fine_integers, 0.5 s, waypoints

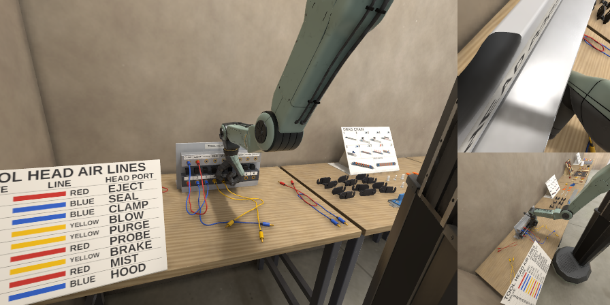R 489 -381 45, 44 25 -86, -66 -56 -51, 7, tips 22 38 127, 24 75 130, 8 53 78, -14 51 69. Base. Camera 102 386 491, 41 -85 -32, -89 -45 6
48942,-38095,4459,-24087,11512,-4200,702,2209,3762,12746,2380,7458,12999,831,5288,7800,-1417,5075,6926,0,0,0

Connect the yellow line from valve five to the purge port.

45764,-36804,8730,-24079,11569,-4186,875,2208,3619,12851,2297,7680,13017,831,5210,8912,-1321,4895,7829,-7,0,0
